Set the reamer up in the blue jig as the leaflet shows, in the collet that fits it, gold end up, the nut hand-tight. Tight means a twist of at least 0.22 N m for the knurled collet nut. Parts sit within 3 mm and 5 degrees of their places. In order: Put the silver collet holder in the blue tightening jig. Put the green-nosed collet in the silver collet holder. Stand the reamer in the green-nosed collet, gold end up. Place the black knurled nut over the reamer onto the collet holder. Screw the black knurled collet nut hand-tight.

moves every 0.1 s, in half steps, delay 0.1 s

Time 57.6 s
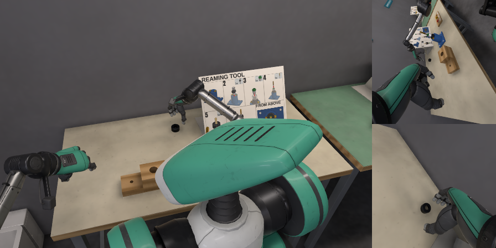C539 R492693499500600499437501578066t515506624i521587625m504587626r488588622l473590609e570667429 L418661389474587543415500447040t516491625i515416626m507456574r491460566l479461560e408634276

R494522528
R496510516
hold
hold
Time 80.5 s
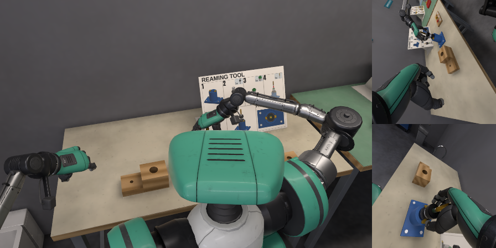C539 R522679445501600500400501495050t515514624i521579625m504579625r488580622l473582610e621635411 L418661389474587543415500447040t516491625i515416626m507456574r491460566l479461560e408634276

R500498500498398502500e435490548
R498498500496396500500
R498498500496396500500e415490548
R498498502498398500500
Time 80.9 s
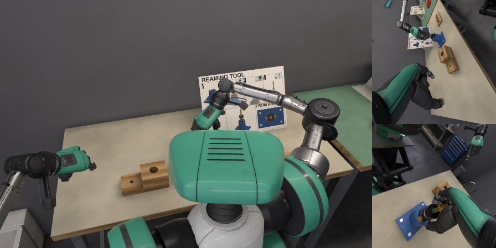C539 R522679445500600500430500428050t515514624i521579625m504579625r488580622l473582610e609633420 L418661389474587543415500447040t516491625i515416626m507456574r491460566l479461560e408634276

R498498502498398500500e411488534
R496498500498410500500
R496496500498428500500e437484515
R498498500500456498500
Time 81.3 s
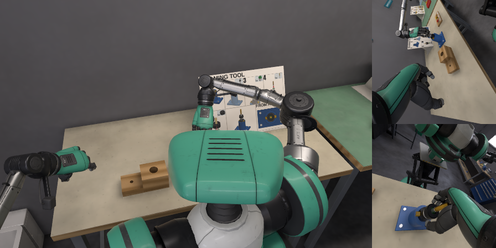C539 R521679446499600500491500400050t515514624i521579625m504579625r488580622l473582610e592632428 L418661389474587542415500447040t516491625i515416626m507456574r491460566l479461560e408634276

R500498500500482498500
hold
hold
hold
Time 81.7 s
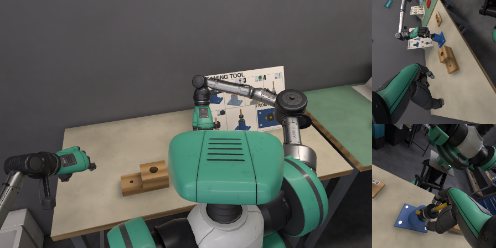C539 R521679446500600500505500400050t515514624i521579625m504579625r488580622l473582610e586630428 L418661389474587543415500447040t516491625i515416626m507456574r491460566l479461560e408634276

hold
Rt500505500i500496500m500496500r500495500l500498499
Rt500511500i500490500m500490500r500490500l500492499
Rt500512500i500488500m500488500r500488500l500490500
Rt500504500i500498500m500499500r500495500l500493500
Rt501510498i500496499m501500499r500499500
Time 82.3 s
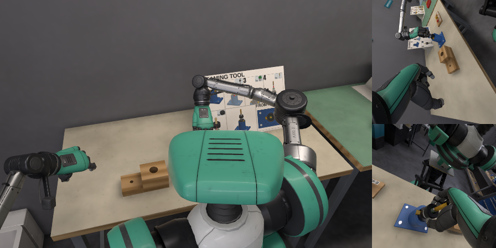C539 R521679446500600500505500400037t515521624i521573626m504572626r488571622l473575609e586630429 L418661389474587543415500447040t516491625i515416626m507456574r491460566l479461560e408634276

Rt502518495i500492498m501499498
R500500500500510500500t502520495i500490498m500496499
R502500498500532500500i500488498m500493499r500498500l500498500
R504500496502558500500t501513498i499490498m500494499r500497500l500497500
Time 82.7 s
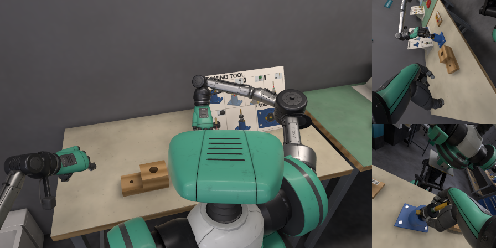C539 R521679446500600500502500400035t515523624i521573626m504573625r488570622l473572609e587630428 L418661389474587542415500447040t516491625i515416626m507456574r491460566l479461560e408634276

R504502496502582500500t501514497e572504480
R504502496502598500500t502517496i499490498
R504502498500604500500t503520495i499489498e590504457
R502504498500606500500t504521495m500494499
